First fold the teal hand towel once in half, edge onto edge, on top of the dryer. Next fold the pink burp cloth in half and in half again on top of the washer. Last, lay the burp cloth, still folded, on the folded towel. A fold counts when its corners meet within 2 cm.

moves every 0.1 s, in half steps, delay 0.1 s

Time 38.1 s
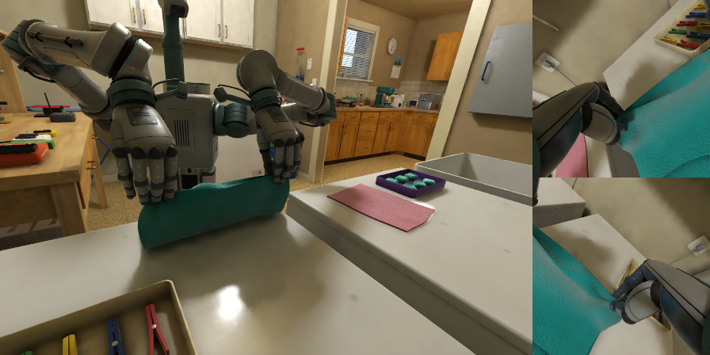C520 R463541334500600502557502418000t517536623i522553621m504548623r488548620l472550606e375488400 L508541363499600502447498585003t516454618i518435623m505438625r487443620l473443607e548515450

R486472520 L486474520498498499500
R482466525498500500500 L482468525
R481468523 L480470528
R483472523500498500500 L482474527500496500500
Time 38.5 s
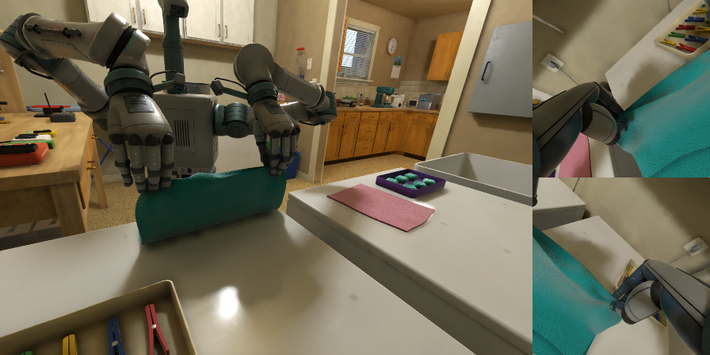C520 R460537338499600501557501418000t517536623i522553621m504548623r488548620l472550606e371485402 L505537367500600500446500584003t516454618i518435623m505438625r487443620l473443607e548513451

R483474523500496500500 L482476525
R483476521500496500500 L480478526500496500500
R484478518500496500500 L480482526500496500500
R485484516500496500500 L483486523502496500500
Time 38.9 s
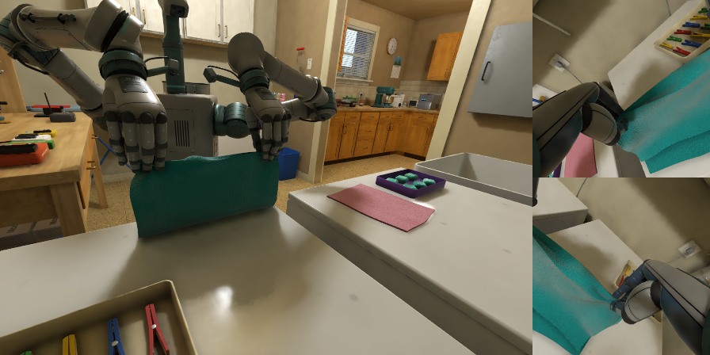C520 R457531343500600500558500419000t517536623i522553621m504548623r488548620l472550606e366482405 L501531372499600500444500583003t516454618i518435623m505438625r487443620l473443607e547510451

R489488513500496500500 L488488517502496500500
R493492506 L492494510
hold
R500500500
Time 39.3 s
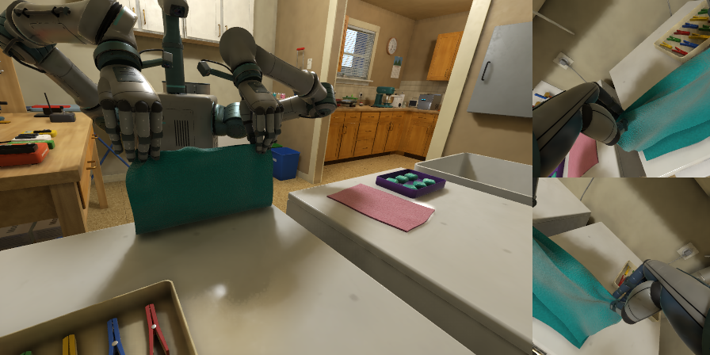C520 R454528345500600500560500420000t517536623i522553621m504548623r488548620l472550606e363481407 L498529376499600500442500582003t516454618i518435623m505438625r487443620l473443607e546508451

L502500500
hold
hold
hold
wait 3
